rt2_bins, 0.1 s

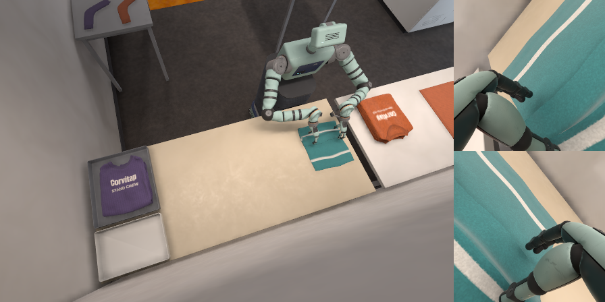R 539 -72 45, 3 0 -100, 100 4 3, 65, tips 13 2 106, 17 77 107, 4 83 106. L 561 121 43, 1 0 -100, -100 3 -1, 71, tips 13 2 105, 18 -80 107, 4 -84 105. Base. Camera 941 -860 1430, -32 12 -94, 29 96 3

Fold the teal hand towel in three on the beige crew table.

0 128 129 127 128 128 128 46 128 132 130 128 126 129 128 128 128 126 127 127 128 128 128 51 128 127 128 128 130 128 128 130 128 128 128 128
